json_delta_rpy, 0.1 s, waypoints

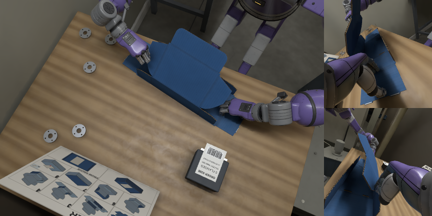R 476 -223 919, -6 35 -94, 21 92 33, 0, tips 21 44 80, 17 48 125, 6 44 75, -10 40 66. L 430 161 817, 1 0 -100, -16 99 0, 57, tips 15 -10 124, 21 -82 125, 4 -83 125, -12 -83 122. Base. Camera 818 95 1792, -23 -17 -96, -58 82 -1

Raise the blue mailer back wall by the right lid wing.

{"right": {"position": {"x": -8.0, "y": 0.2, "z": -5.2}, "rotation": {"roll": -1.1, "pitch": -1.1, "yaw": -0.9}, "thumb": {"thumb_x": 0.6, "thumb_y": 0.6, "thumb_z": 0.5}, "index": {"index_x": 0.0, "index_y": -0.7, "index_z": 0.0}, "middle": {"middle_x": 0.0, "middle_y": -0.3, "middle_z": 0.0}, "ring": {"ring_x": -0.1, "ring_y": 0.1, "ring_z": 0.5}}, "left": {"position": {"x": -2.2, "y": 1.6, "z": -12.6}, "rotation": {"roll": -0.3, "pitch": 0.7, "yaw": -0.1}, "grip": 0.44, "thumb": {"thumb_x": 0.0, "thumb_y": -5.1, "thumb_z": 0.1}, "index": {"index_x": -0.5, "index_y": 1.6, "index_z": 0.1}, "middle": {"middle_x": 0.0, "middle_y": 4.9, "middle_z": 0.0}, "ring": {"ring_x": -0.1, "ring_y": -0.4, "ring_z": 0.0}}, "base": {"forward": 0.0, "left": 0.1, "turn_left": 0.0}}
